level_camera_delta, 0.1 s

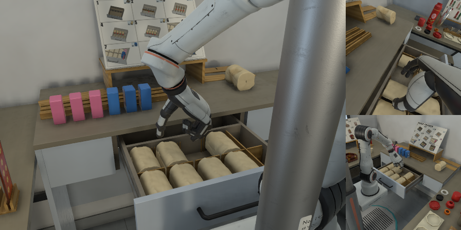R 8 445 777, -32 93 19, 91 25 32, 88, tips 21 12 177, 34 121 178, 9 121 178, -14 57 94, -30 56 85. Base. Camera 583, -1 44 90, 100 1 0

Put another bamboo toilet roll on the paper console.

R494528493499499501501t500500500i500500500m500500500r500500500l500500500 B500500500
